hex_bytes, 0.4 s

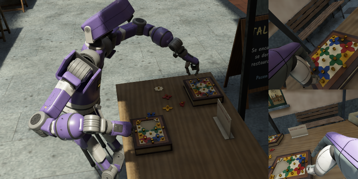R -107 923 1198, 17 70 69, 97 0 -24, 15, tips 15 26 124, 15 68 125, 6 44 74, -10 40 66. L 284 1019 1846, 0 100 0, -99 0 16, 12, tips 15 -28 124, 16 -67 125, 6 -43 74, -10 -40 66. Base. Camera 1135, -4 51 86, 100 9 0

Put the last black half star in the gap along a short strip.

800800800800800800D9A80080080080080080080080080080080080055F6AE93381781E4B0DF4800800800800800800800800800800800800800800800
